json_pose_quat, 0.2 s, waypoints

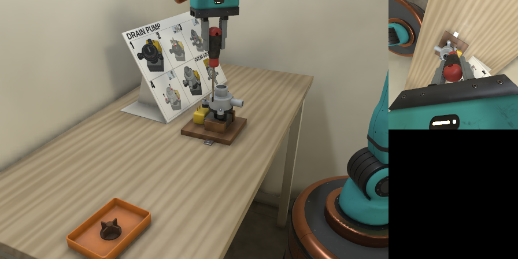R 583 121 274, -1 0 -100, 90 43 -1, 32. Camera 508 1040 526, 12 -87 -48, -99 -13 0
{"arm": {"position": [0.583, 0.121, 0.274], "rotation": [0.002, -0.532, -0.847, 0.003], "gripper": 0.032}}

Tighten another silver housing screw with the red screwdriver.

{"arm": {"position": [0.597, 0.111, 0.277], "rotation": [-0.001, -0.240, -0.971, 0.001], "gripper": 0.022}}
